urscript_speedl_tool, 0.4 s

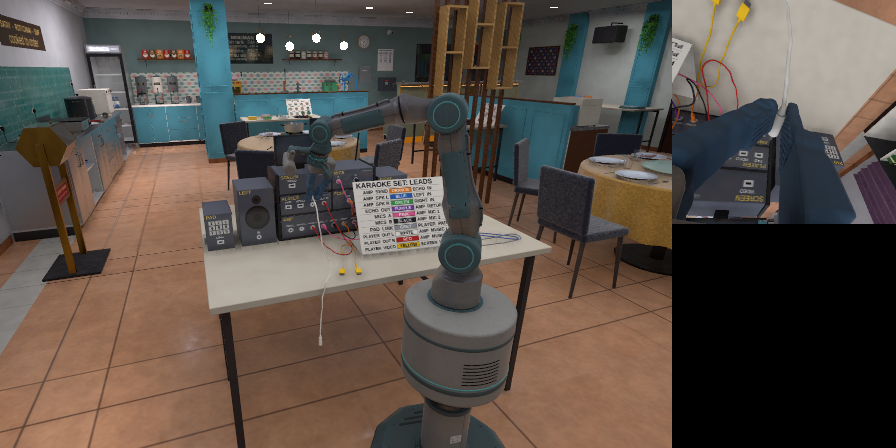R -90 414 1342, -20 95 24, -94 -11 -33, 9. Base. Camera 1511, 0 36 93, 100 1 0

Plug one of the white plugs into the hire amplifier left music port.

speedl(in_tool([-0.065, -0.020, 0.133, 0.06, 0.01, -0.04]), a=5)
rq_move(241)
set_base([0.000, 0.000, 0.000])
